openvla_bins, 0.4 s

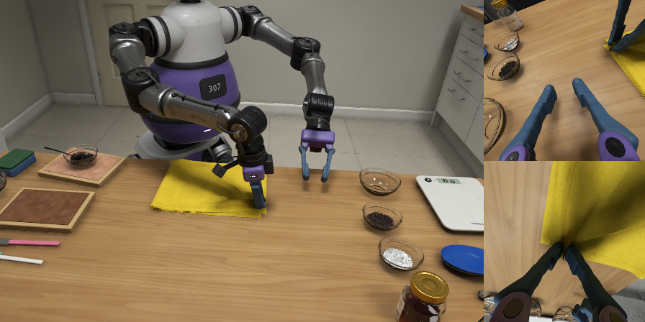R 43 98 955, 15 84 52, 4 -53 85, 6. L 191 36 1011, -12 91 -39, -99 -9 11, 30. Camera 1356, 2 -85 -53

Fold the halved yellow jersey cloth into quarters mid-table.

128 129 128 128 128 128 0 128 128 128 128 128 128 75
